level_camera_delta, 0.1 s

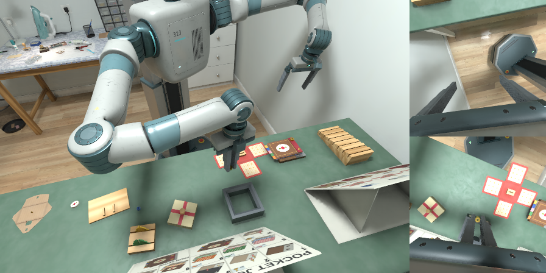R 62 585 422, -1 100 1, 89 1 46, 15. L 411 595 901, -11 97 20, -98 -7 -20, 128. Base. Camera 707, -3 72 70, 100 4 0

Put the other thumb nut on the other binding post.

R567500527499476499494 L500500500 B500500500
